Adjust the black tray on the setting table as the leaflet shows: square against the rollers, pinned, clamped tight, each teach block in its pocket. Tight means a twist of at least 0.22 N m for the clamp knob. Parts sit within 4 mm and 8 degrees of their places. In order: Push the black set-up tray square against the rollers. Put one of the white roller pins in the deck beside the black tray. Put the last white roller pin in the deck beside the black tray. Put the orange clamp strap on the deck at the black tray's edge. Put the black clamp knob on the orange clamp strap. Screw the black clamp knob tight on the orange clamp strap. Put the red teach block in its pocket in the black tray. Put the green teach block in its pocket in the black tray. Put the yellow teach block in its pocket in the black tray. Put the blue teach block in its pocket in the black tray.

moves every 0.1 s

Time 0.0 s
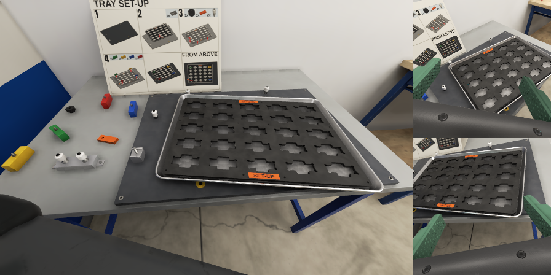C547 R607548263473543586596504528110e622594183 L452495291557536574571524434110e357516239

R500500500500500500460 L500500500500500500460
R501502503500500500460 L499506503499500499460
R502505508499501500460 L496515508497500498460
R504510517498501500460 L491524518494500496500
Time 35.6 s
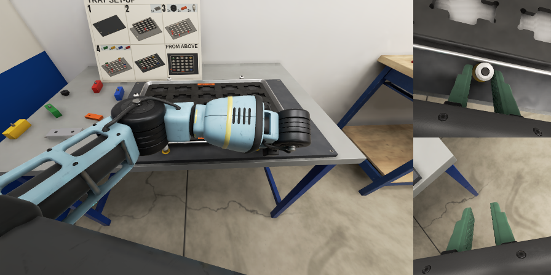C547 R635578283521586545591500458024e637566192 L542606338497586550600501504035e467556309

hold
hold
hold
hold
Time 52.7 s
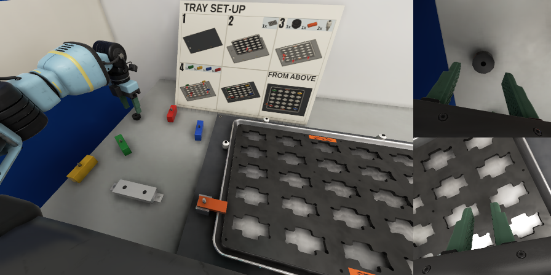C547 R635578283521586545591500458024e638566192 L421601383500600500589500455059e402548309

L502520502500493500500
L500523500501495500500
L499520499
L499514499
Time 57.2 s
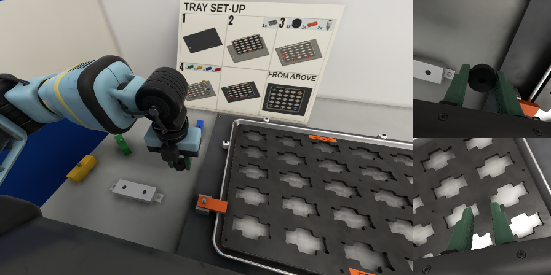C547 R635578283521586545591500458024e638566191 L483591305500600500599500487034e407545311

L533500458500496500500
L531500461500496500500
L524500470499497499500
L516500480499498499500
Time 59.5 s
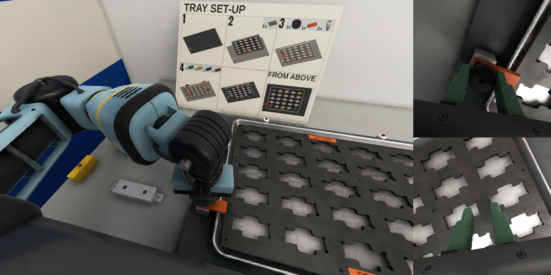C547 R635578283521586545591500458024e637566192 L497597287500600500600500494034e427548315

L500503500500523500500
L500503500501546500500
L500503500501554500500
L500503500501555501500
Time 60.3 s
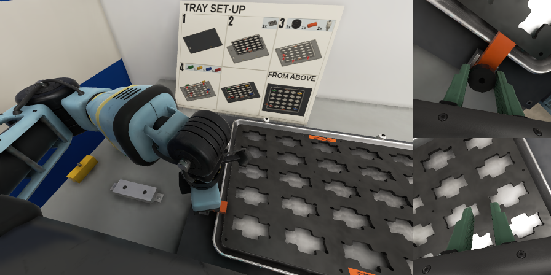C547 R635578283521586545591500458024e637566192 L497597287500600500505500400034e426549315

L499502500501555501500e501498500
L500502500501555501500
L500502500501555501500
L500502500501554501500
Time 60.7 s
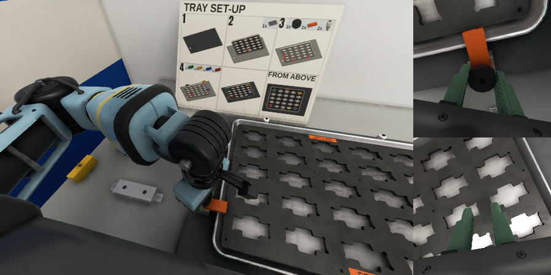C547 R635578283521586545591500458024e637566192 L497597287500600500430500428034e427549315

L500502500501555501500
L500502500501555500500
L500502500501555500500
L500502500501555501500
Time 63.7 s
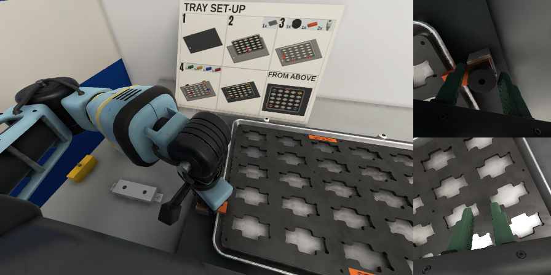C547 R635578283521586545591500458024e638566192 L497598287500600500425500566046e427549315

L500500500499447499500
L500500500500447499500
L500500500500447499500e500499500
L501500500499447499500
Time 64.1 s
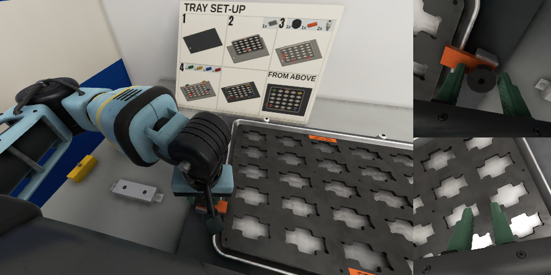C547 R635578283521586545591500458024e638566191 L497598287500600500400500491046e427549315

L500500500499447500500
L500500500499447500500
L500500500500447499500e500498500
L500500500500447499500
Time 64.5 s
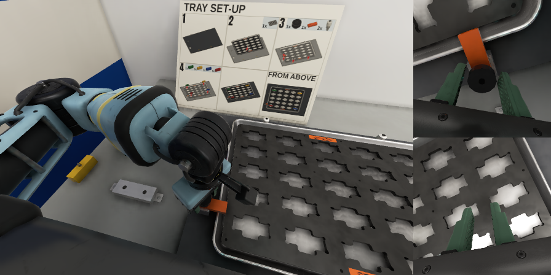C547 R635578283521586545591500458024e637566191 L497598287500600500438500422046e426549315

L500500500500447500500
L500500500499447500500e500499500
L500500500499447499500
L500500500500447499500
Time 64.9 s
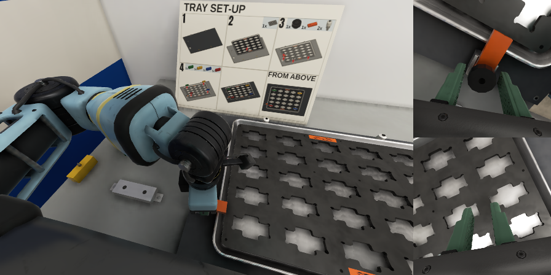C547 R635578283521586546591500458024e637566192 L497598287500600500512500401046e426549315

L500500500500446500500e499499501
L500500500499447500500
L500500500500447500500
L500500500500447500500e501499500
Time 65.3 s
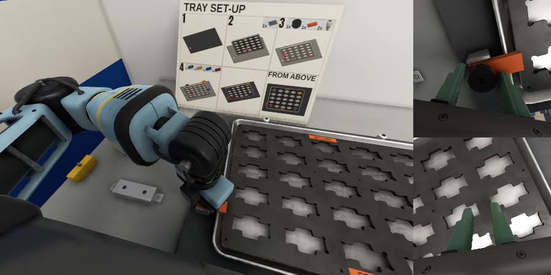C547 R635578283521586545591500458024e637566191 L497598287500600500581500441046e427549315

L500500500500447499500
L500500500500447499500
L500501500499451499500e499499500
L500500500499470500500
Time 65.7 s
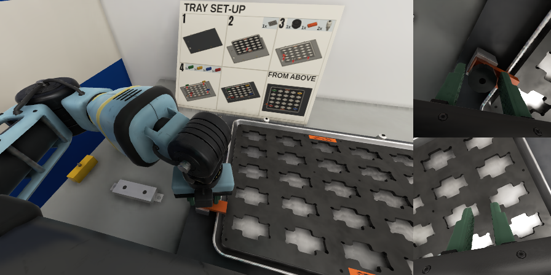C547 R635578283521586545591500458024e637566191 L497598287500600500599500514046e426549315

L500500500500489500500
hold
L500500500500500500495
hold
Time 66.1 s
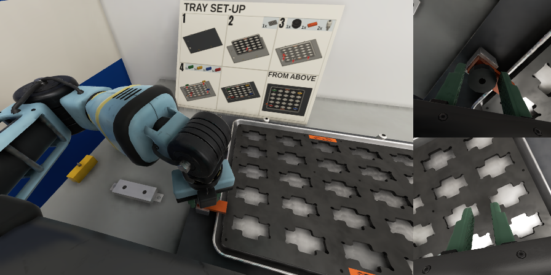C547 R635578283521586545591500458024e638566192 L497598287500600500597500524044e426548315

L500500500500500500495
L500500500500500500495
L500500500500500500495
L500500500500500500495
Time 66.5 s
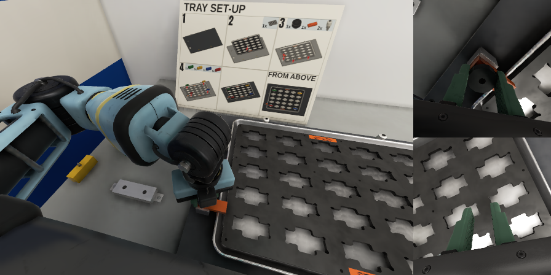C547 R635578283521586545591500458024e637566192 L497598287500600500597500524035e426548315

hold
hold
L500500500500504500495
L500500500500523501500
L500500500500542501500
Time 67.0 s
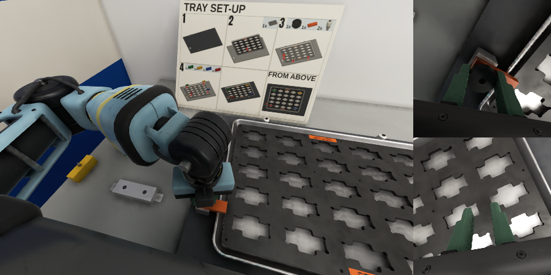C547 R635578283521586545591500458024e638566191 L497598287500600500600500501034e427548315

L500500500501551501500
L500500500501553501500
L500500500501553501500
L500500500501553501500
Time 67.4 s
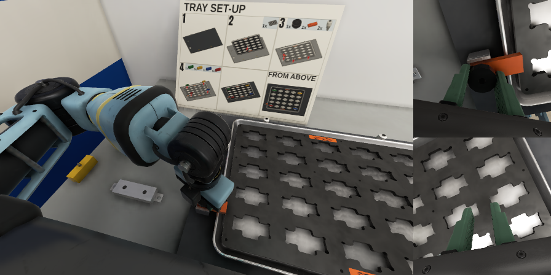C547 R635578283521586545591500458024e638566191 L497598287500600500571500429034e426549315

L500500500501554501500
L500500500501554501500e501497500
L500500500501553501500
L500500500501553501500
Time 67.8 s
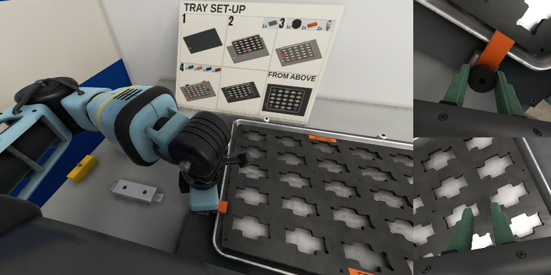C547 R635578283521586545591500458024e638566191 L497598287500600500498500400034e426549315

L500500500501554501500
L500499500501553500500
L500499500501553500500
L500499500501553500500
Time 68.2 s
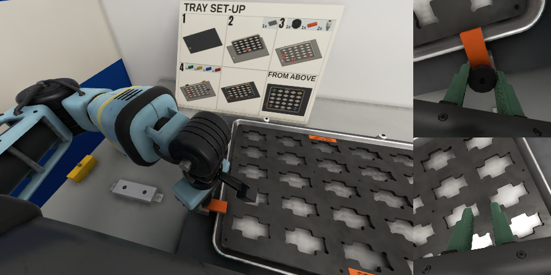C547 R635578283521586545591500458024e637566191 L497598287500600499426499432034e426549315

L500499500501553500500
L500499500501554500500e500496500
L500499500501553500500
L500499500501554500500
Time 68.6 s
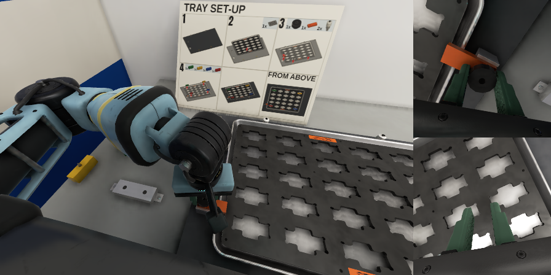C547 R635578283521586545591500458024e637566192 L497598287500600499400500506034e426549315

L500499500501553500500
L500499500501553500500
L500499500501553500500
L500499500501553500500
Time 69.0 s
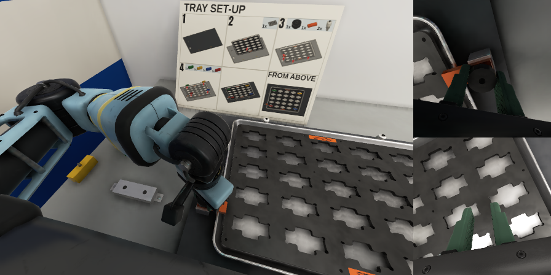C547 R635578283521586545591500458024e637566192 L497598287500600499435501576034e426550315

L500499500501553501500
L499499500501553501500
L499499500501554500500
L499499500501550500500e501495500
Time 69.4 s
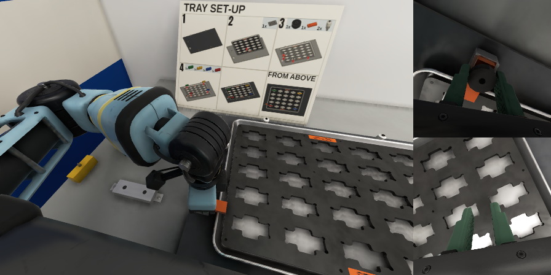C547 R635578283521586545591500458024e637566191 L497598287500600499510501599034e426550315

L500499500502531500500
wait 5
L499498500
hold
hold
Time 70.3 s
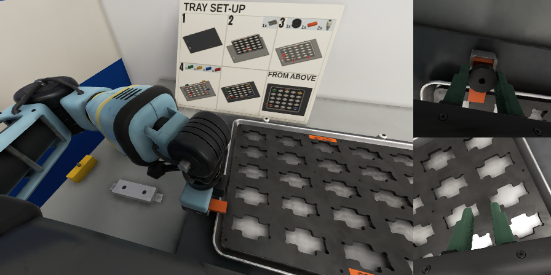C547 R635578283521586545591500458024e637566191 L497598287500600500527500596034e426548315

L500498500501500500514
L500498500501500500512
hold
hold
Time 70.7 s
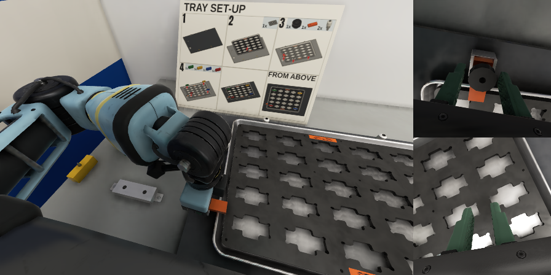C547 R635578283521586545591500458024e638566192 L497597287500600500527500596046e426548315

L500500500500497500500
L500500500499478500500
L500500500499457500500
L500501500500448500500
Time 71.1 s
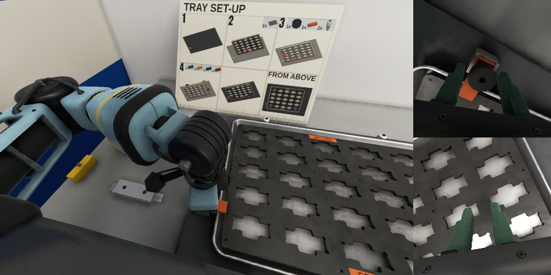C547 R635578283521586545591500458024e638566191 L497597287500600500484500599046e427549315

L500501500500447500500e500499500
L500500499499447499500
L500500500499447499500
L500500500500447499500e500499500
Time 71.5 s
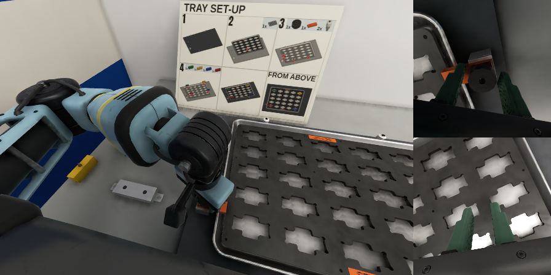C547 R635578283521586545591500458024e637566192 L497598287500600500418500557046e427549315

L500499500500447500500
L500500500499447500500
L500501500499447499500e499499500
L500500500500447499500
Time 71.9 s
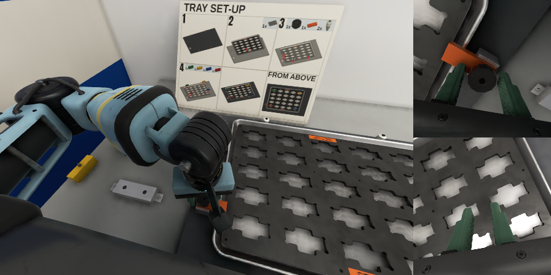C547 R635578283521586545591500458024e637566191 L497598287500600500402500480046e427549315

L500499500500447500500
L500500500499447500500
L500500500499447499500e498498500
L500500500500447499500
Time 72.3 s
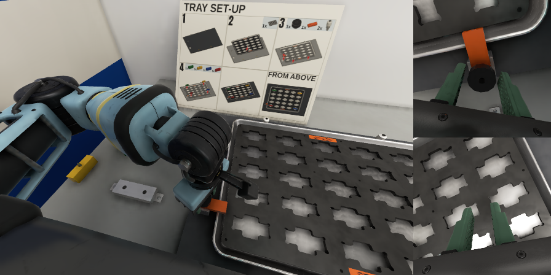C547 R635578283521586545591500458024e637566191 L497597287500600500446500416046e426548315

L500500500500447500500
L500500500500447500500
L500500500500447499500e499498500
L500500500500447499500
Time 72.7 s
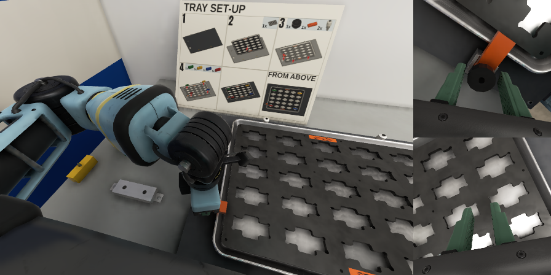C547 R635578283521586545591500458024e637566192 L497598287500600500523500403046e427548315

L500500500499447500500
L500500500499447500500
L500500500500447499500e500498500
L500500500500446499500
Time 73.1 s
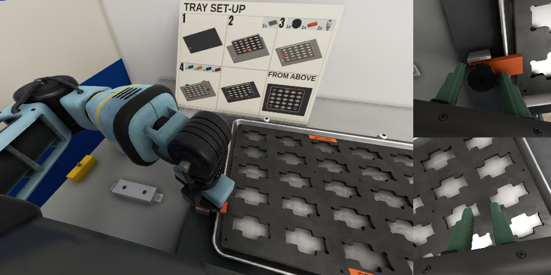C547 R635578283521587545591500458024e637566191 L497597287500600500586500449046e426548315

L500500500500447500500
L500500500499447500500e500498500
L500500500499451499500
L500500500500469500500
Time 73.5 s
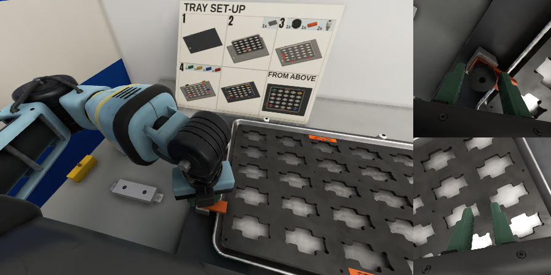C547 R635578283521586545591500458024e637566192 L497598287500600500598500521046e426548315

hold
hold
L500500500500500500495
hold
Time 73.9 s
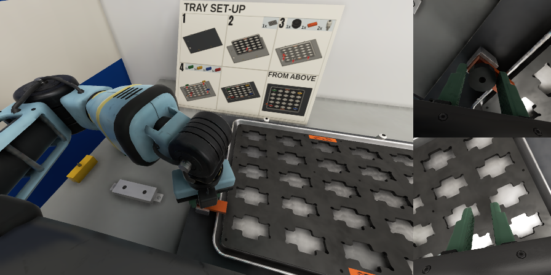C547 R635578283521586545591500458024e637566191 L497598287500600500597500525041e427548315

L500500500500500500495
hold
L500500500500501500495
hold
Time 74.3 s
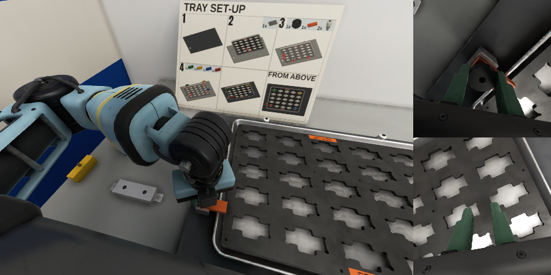C547 R635578283521586545591500458024e637566192 L497598287500600500597500524035e427548315

L500500500500500500495
hold
L500500500500504500500
L500500500500522500500
L500500500500542500500
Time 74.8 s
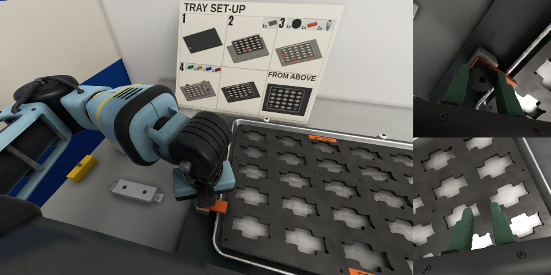C547 R635578283521586545591500458024e638566192 L497598287500600500599500510034e427548315

L500500500501551500500
L500500500501553500500
L500500500501553501500
L500500500501554501500e501497500
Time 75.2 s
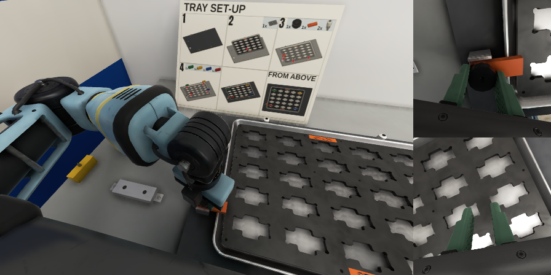C547 R635578283521586545591500458024e638566191 L497598287500600500583500445034e426549315

L500500500501553501500
L500499500501553501500
L500499500501553501500
L501499500501553501500
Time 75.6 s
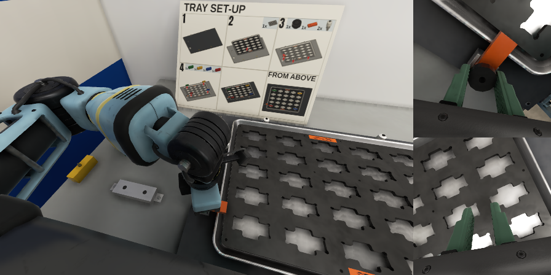C547 R635578283521586545591500458024e637566191 L497598287500600500507500400034e426549315

L501499500501553500500
L501499499501553500500
L501499499501553500500
L501499499501553500500
